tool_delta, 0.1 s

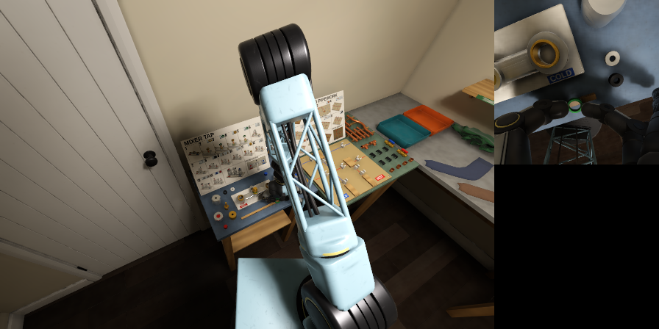R 155 888 498, 2 100 0, 100 -2 9, 18, tips 0 -24 158, 30 120 160, 0 17 160, -30 120 161. Base. Camera 906, 0 77 64, 100 0 0

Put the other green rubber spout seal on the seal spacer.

R505491475500500494485t500511494i500492506m500483490r500492506
